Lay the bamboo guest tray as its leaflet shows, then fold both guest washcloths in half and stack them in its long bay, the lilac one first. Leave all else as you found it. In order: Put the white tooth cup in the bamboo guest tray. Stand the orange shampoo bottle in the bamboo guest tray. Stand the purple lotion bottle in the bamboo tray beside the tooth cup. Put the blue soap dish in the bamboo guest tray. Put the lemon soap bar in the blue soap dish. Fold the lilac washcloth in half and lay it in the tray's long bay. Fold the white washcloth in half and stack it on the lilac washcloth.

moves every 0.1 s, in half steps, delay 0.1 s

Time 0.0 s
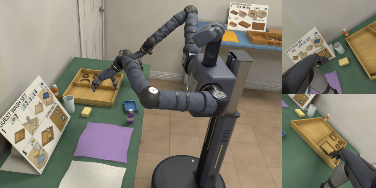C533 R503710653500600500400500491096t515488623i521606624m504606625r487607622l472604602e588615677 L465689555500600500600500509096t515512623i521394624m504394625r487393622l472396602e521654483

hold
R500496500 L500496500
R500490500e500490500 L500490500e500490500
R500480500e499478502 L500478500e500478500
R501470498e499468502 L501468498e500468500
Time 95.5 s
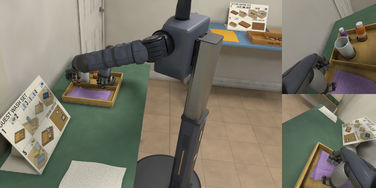C533 R461721612501600500473500404044t515518624i521577626m504577626r488577621l472578609e537665663 L410720619500600500560500420044t515483624i521424625m504424626r488423622l472421609e445640529

R525476482500516500500 L533438486500496500500m500499500e487464466
R543470474500522500500 L553426484500494500500
R555480478 L559436498
R557494488500502500500 L559456513
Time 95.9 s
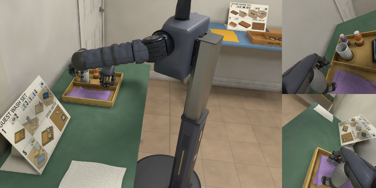C533 R467715608500600500462500407046t515517624i521577626m504578626r488578621l472580610e543666667 L418707616499600500563501422045t515483624i521423625m504422625r488422622l472420609e443634522

R547514497500492500500 L545478525498502499500
R530524505500488500500 L529494527498504499500
R515518504498492499500 L513502516
hold
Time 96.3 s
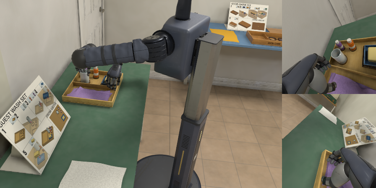C533 R476718608500600500467500406046t515517624i521577626m504578626r488578621l472580610e550668670 L427703621500600500562500421045t515483624i521423625m504422625r488422622l472420609e442632523

L501500498
hold
R500500500
hold
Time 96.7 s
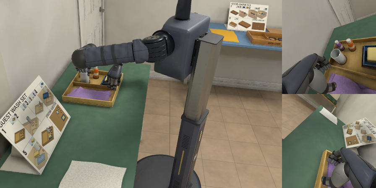C533 R477718608500600500467500405046t515517624i521577626m504578626r488578621l472580610e550668670 L427703621500600500562500421045t515483624i521423625m504422625r488422622l472420609e443632524

L498500499 B498500502
B492500511
B484500524
R502498494 B476499538
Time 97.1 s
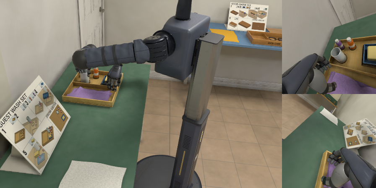C533 R477719605501600499469500405046t515517624i521577626m504578626r488578621l472580610e550668669 L427703617500600499563499423045t515483624i521423625m504422625r488422622l472420609e444632522

R504496493 L504494493 B469499550
R504496493 B462498558
R503498497 L503498497 B457497565
B453497571
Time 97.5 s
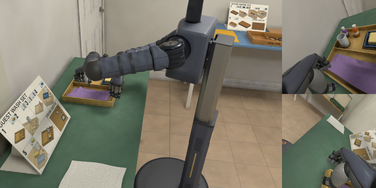C533 R484719583501600500485500401046t515517624i521577626m504578626r488578621l472580610e546668659 L433703587500600500575500434045t515483624i521423625m504422625r488422622l472420609e462632498

B451497573
B450497575
L503498500 B451496574
R500500500500498500500 B453497571
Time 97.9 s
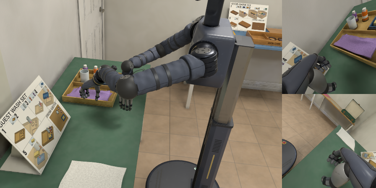C533 R501719554501600500507500400046t515517624i521577626m504578626r488578621l472580610e544668643 L450703547500600500588500452045t515483624i521423625m504422625r488422622l472420609e497632467

B457497563
B462498556
R499500504 L498502506 B469498547
B476499536
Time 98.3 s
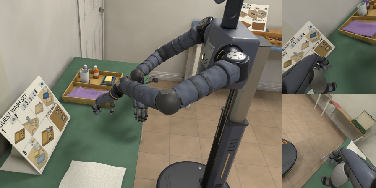C533 R519718533500600500527500404046t515517624i521577626m504578626r488578621l472580610e544668627 L471703516500600500595500470045t515483624i521423625m504422625r488422622l472420609e535632446

R496502505 B484499523
R495502503500502500500 L495502503 B492499511
R495502503 B502499505
L495502503 B514499508
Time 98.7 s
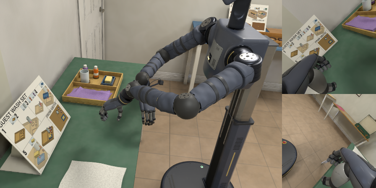C533 R526718528500600500532500405046t515517624i521577626m504578626r488578621l472580610e546668622 L479703508500600500597500476045t515483624i521423625m504422625r488422622l472420609e550632441

B527500516
B538500524
R494502495 L494506492 B547501529
R497502495 B555501533
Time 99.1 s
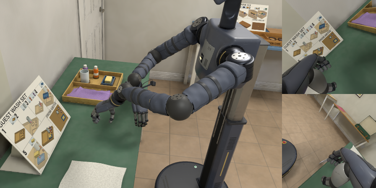C533 R514718523500600500536500407046t515517624i521577626m504578626r488578621l472580610e533668618 L467703501500600500598500480045t515483624i521423625m504422625r488422622l472420609e543632437

B560502535
B562502536
B561502535
B557502532
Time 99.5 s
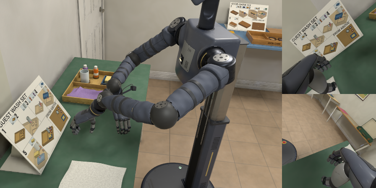C533 R491719507500600500546500411046t515517624i521577626m504578626r488578621l472580610e501668605 L447703480500600500600500490045t515483624i521423625m504422625r488422622l472420609e530632426

B551502530
B543501524
B533501517
R503498505 L503496505 B521501512
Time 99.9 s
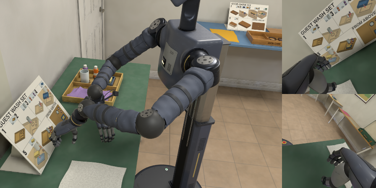C533 R473719492500600501553500415046t515517624i521577626m504578626r488578621l472580610e474668590 L431703462500600500600500498045t515483624i521423625m504422625r488422622l472420609e518632414

hold
hold
hold
hold
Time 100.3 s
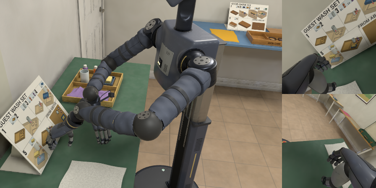C533 R471719490500600500554500416046t515517624i521577626m504578626r488578621l472580610e467668586 L430703459500600500600500500045t515483624i521423625m504422625r488422622l472420609e516632411

hold
hold
hold
R503498500
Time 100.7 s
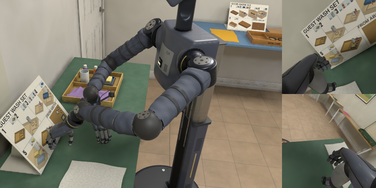C533 R470719490500600500554500416046t515517624i521577626m504578626r488578621l472580610e468668587 L429703460500600500600500500045t515483624i521423625m504422625r488422622l472420609e515632412

hold
hold
R519490503 L508510491500506500500
R543478505 L521522481500514500500
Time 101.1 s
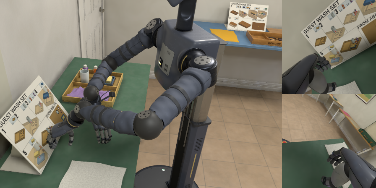C533 R471718490500600500554500416046t515517624i521577626m504578626r488578621l472580610e468668586 L430703460500600500600500499045t515483624i521423625m504422625r488422622l472420609e515632412

R573466504500504500500 L537536471500524500500
R595460499500510500500 L550548466500532500500
R597466485500516500500 L549552470502532501500
R584476469500524500500 L542554481502530501500
